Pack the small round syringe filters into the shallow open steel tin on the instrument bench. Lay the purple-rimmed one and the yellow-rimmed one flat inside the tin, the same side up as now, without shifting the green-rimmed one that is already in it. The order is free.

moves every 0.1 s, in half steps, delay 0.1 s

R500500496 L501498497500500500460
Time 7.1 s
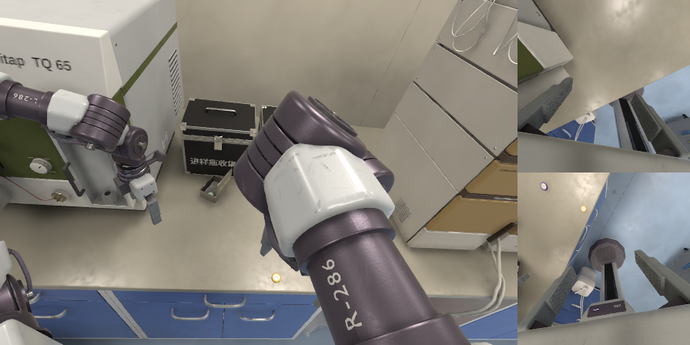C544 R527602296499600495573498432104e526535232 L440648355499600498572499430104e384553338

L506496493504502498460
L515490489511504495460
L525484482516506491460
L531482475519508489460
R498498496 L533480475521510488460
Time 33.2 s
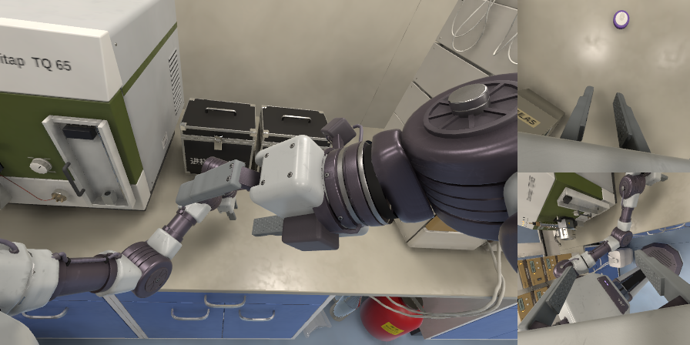C544 R496561296437573525577562513104e563531212 L505682379522597507494508401034e450649313

L614498492491492496500
L605500498492494498500
L592504501494494499500
L571504501
L553502501498496498500
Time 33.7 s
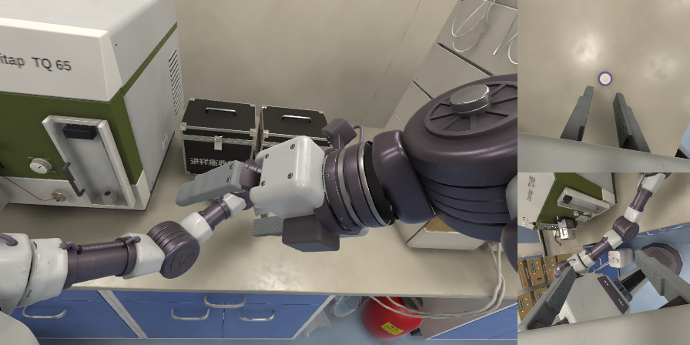C544 R496561295437573526577562513104e563531212 L532683378524597500500500400034e467634319

L529498498
L511496498
L498498500500500500500
hold
hold
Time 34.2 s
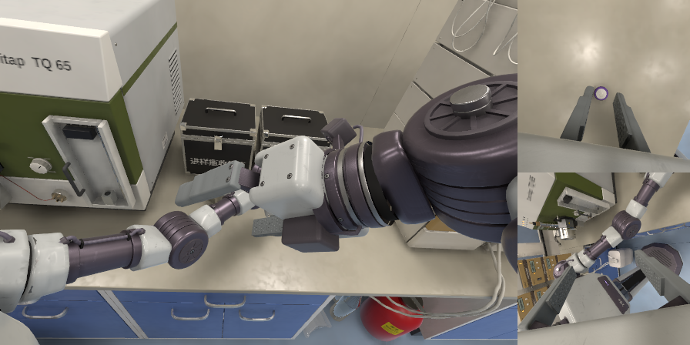C544 R496561295437573526577562513104e563531212 L538684378524597500501500400034e471626321

hold
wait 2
L494498499
hold
L494498499
L496498499
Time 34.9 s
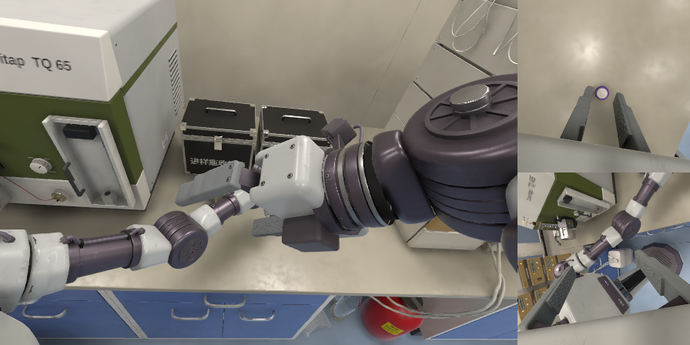C544 R496561295437573525577562513104e563531212 L538684379524597500501500400034e471627321

hold
hold
L497516497500500500490
L495532497500500498484
L493538496
L495534497500500498489
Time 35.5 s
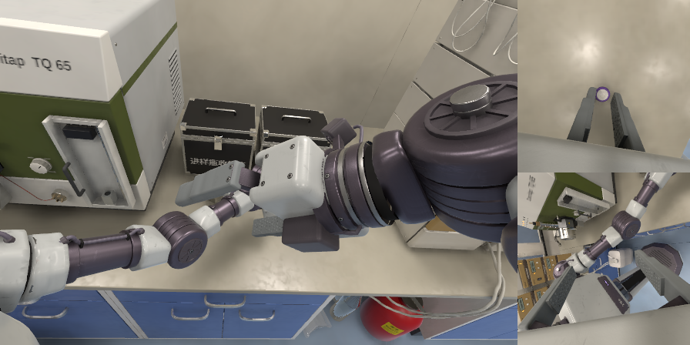C544 R496561295437573525577562513104e563531212 L538688378525597500501500400021e471627321

L495528497
L495520495
L495510497500500500497
L497504497
hold
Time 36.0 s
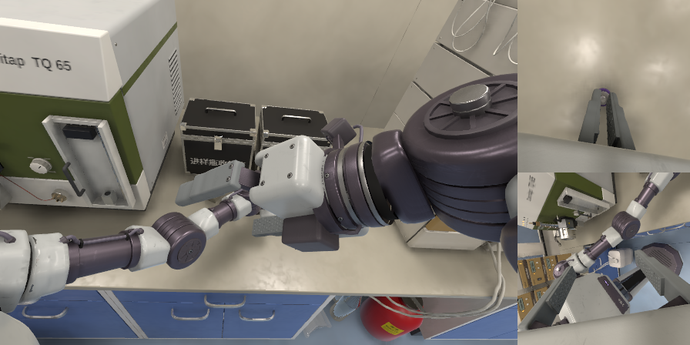C544 R496561295437573525577562513104e563531212 L537694378525597500501499400012e470628321

hold
L496498499500500500488
hold
hold
hold
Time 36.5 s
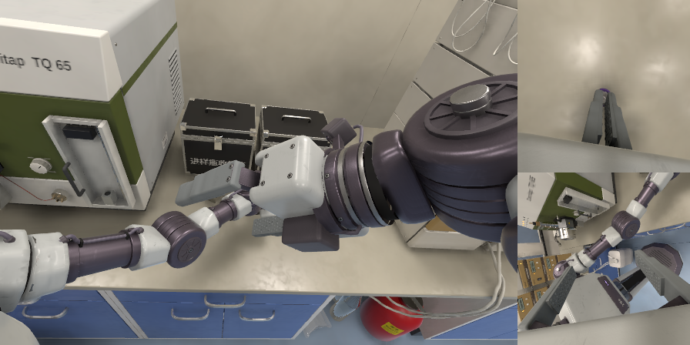C544 R496561295437573525577562513104e563531212 L537694378525597500501499400006e470627322

hold
hold
hold
hold
L486466499503502503500
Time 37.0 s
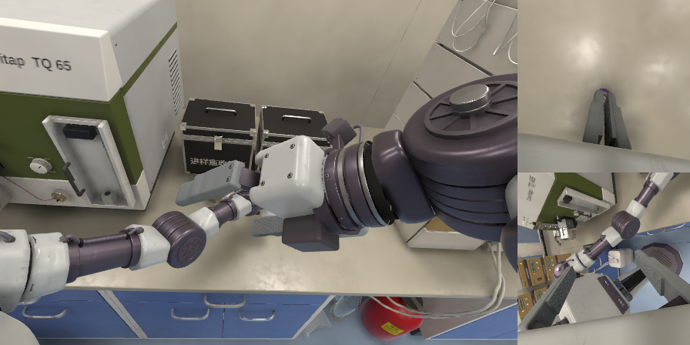C544 R496561295437573525577562513104e563531212 L537694378525597500501499400005e470627322

L471438500505502505500
L437444499509506514500
L402472500514508521500
L384488500515510524500
L379490503516510522500
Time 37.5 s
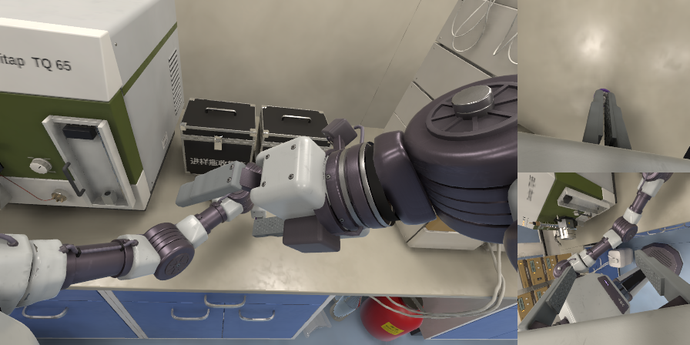C544 R496561295436573525577562513104e563531212 L523685378514599507496508400005e463636319

L380492507515512517500
L380492515512514513500
L387492523509516504500
L395490531509518496500
L401488534506518489500
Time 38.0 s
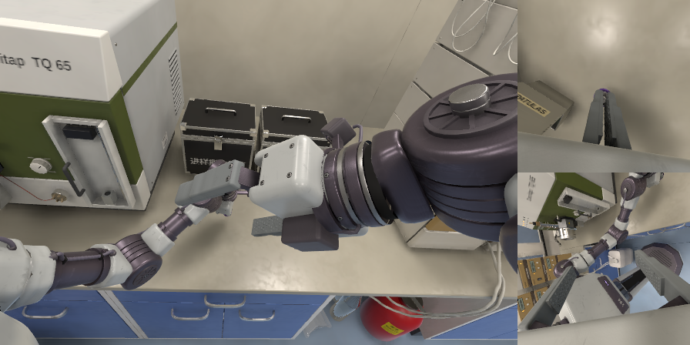C544 R496561295437573525577562513104e563531212 L494683382507598517483518403005e443650318

L406484539505520487500
L415486551501522486500
L433490563495522485500
L477492577488520489500
L519496582483518494500
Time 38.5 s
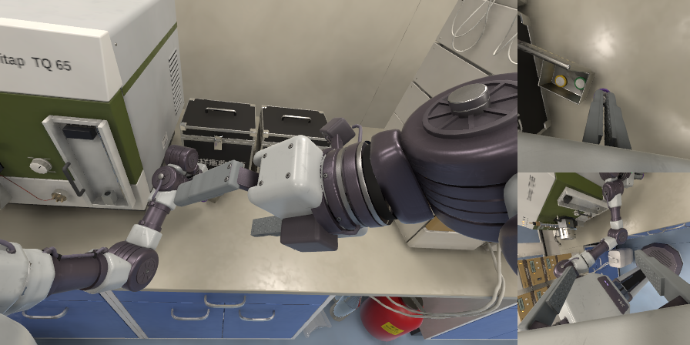C544 R496561295437573526577562513104e563531212 L474680395523596514468521408005e442651316

L543498577482516498500
L545500565484512499500
L537500549488508497500
L523498534494506499500
L511496517
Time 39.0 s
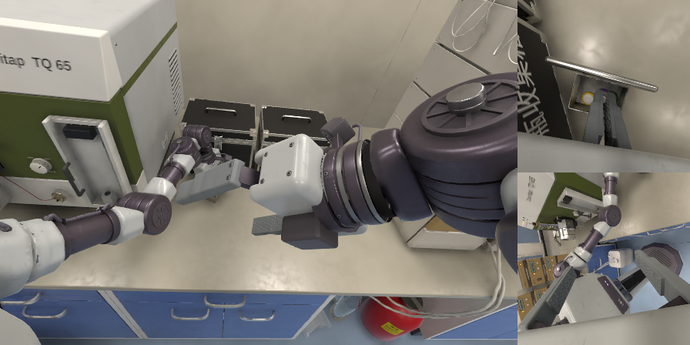C544 R496561296437573525577562513104e563531212 L484681412525597497458508410005e446630339

L503496503500500500500
hold
hold
hold
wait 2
L501496496
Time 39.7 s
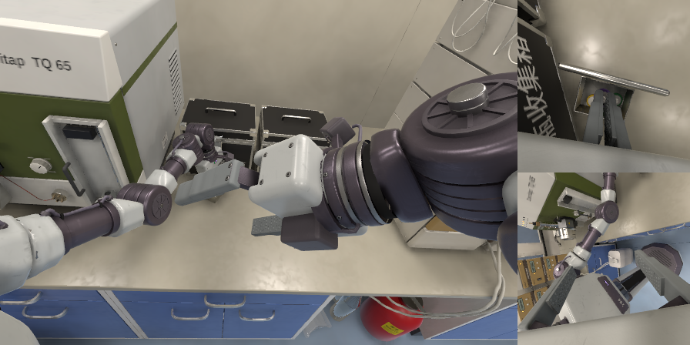C544 R496561296437573525577562513104e563531212 L485681413525597496457508410005e446626342

hold
hold
hold
L500506498
L501516496
L501526496
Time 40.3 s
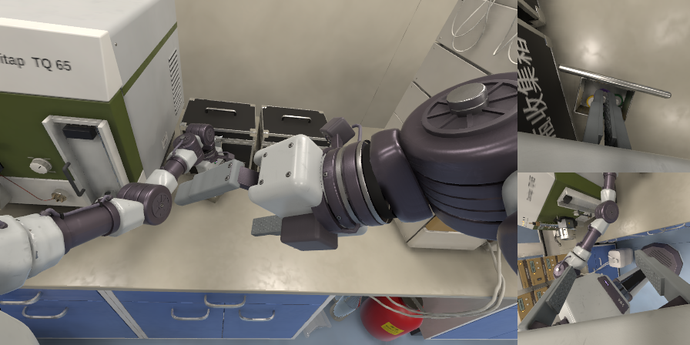C544 R496561296437573525577562513104e563531212 L485682413525597496457508410005e446625343

L499532494
L499534494
L499536494
L498526498
L497516497
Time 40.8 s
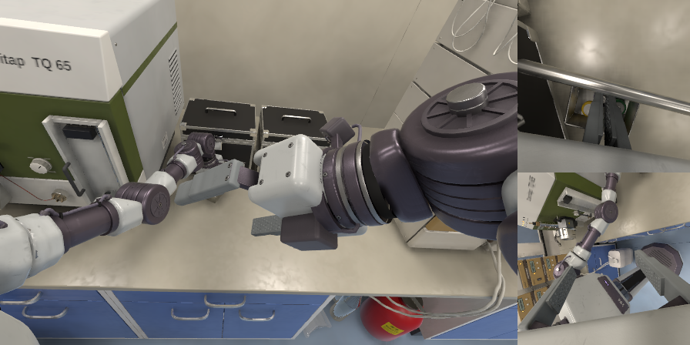C544 R496561296437573525577562513104e563531212 L486691413525597496457507410005e445626343

L497506497
L497502497500500500514
L498498498500500500506
hold
hold
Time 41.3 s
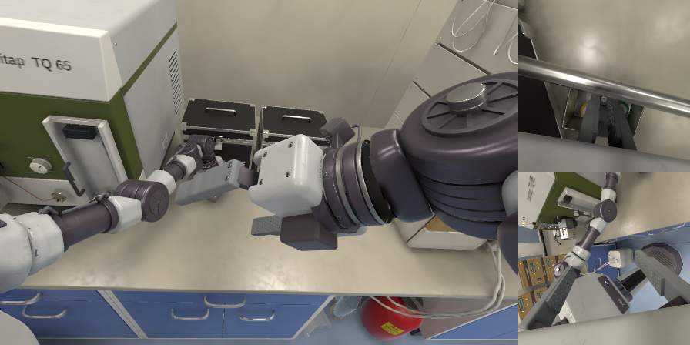C544 R496561296437573525577562513104e563531212 L485693413525597496457508410012e444625344

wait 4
L497496493
hold
hold
hold
L498464498
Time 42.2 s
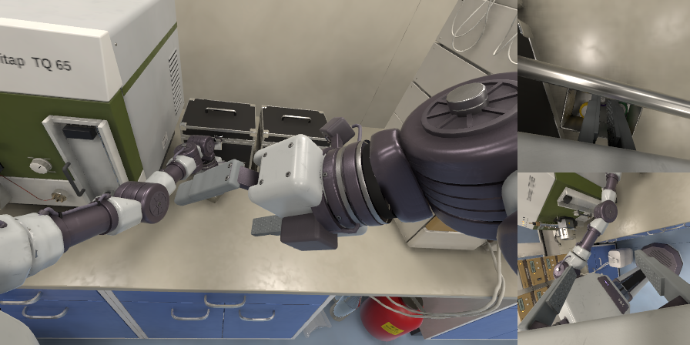C544 R496561296437573525577562513104e563531212 L485693413525597496457507410012e444625343

L497434497502500498500
L488426487510500500500
L479440473520500502500
L471450463528500504500
L465458454536500504500
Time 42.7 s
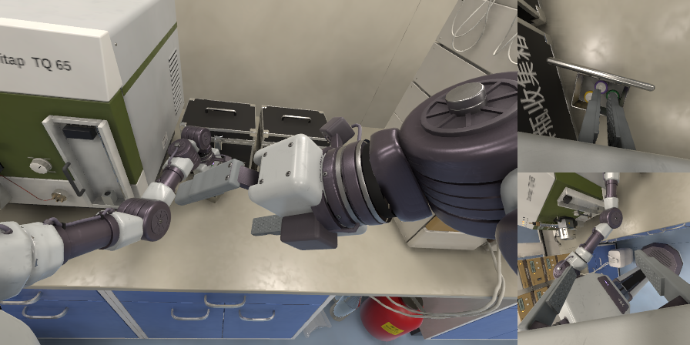C544 R496561296437573525577562513104e563531212 L482679410525597506458516411012e446633336

L463460443542502505500e465586413
L465454433544502505500
L476448429542502505540
L486450432536500506540
L496458442526500503540
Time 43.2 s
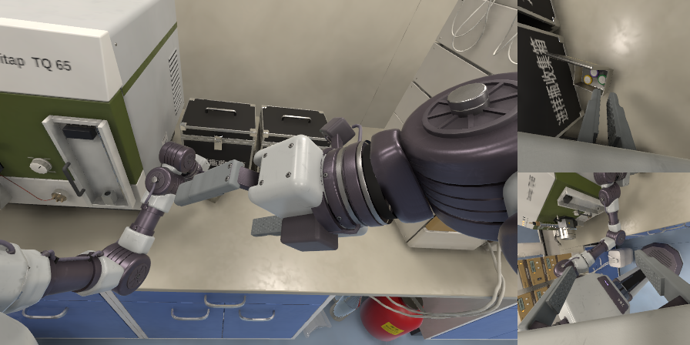C544 R496561295437573525577562513104e563531212 L475667396521589540456545422015e437654315

L501468455518502502540
L500478471512502501540
L499490484506500499540
L499498494502500500540
L498500498500500500536
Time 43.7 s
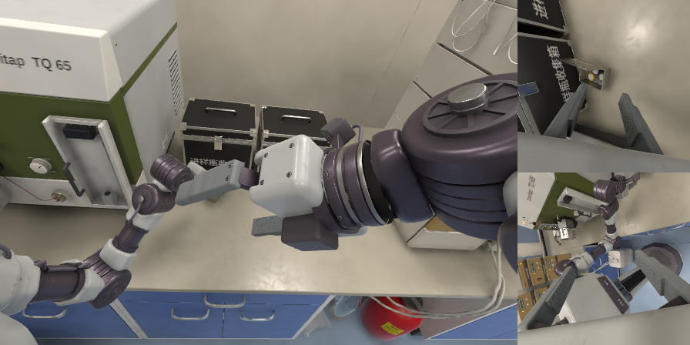C544 R496561296437573525577562513104e563531212 L475661387520583551455554429058e426659310

hold
hold
hold
hold
hold
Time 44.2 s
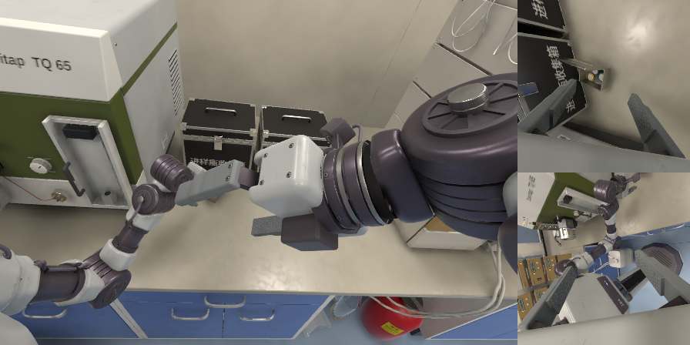C544 R496561295437573525577562513104e563531212 L475661387520584551455554429090e426659310

hold
hold
hold
hold
hold
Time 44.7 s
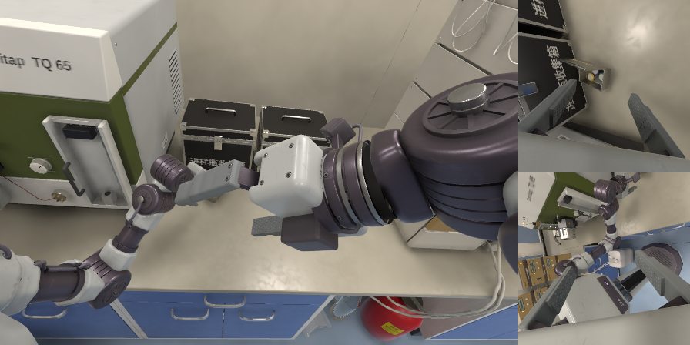C544 R496561295437573525577562513104e563531212 L475661387520584551455554429090e426659310

hold
hold
hold
hold
hold
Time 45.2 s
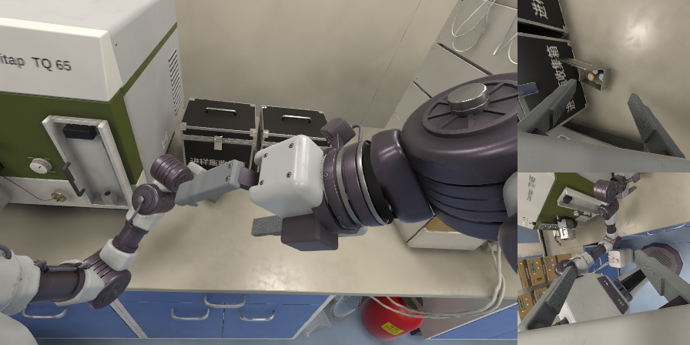C544 R496561295437573525577562513104e563531212 L475661387520584551455554429090e426659310

done
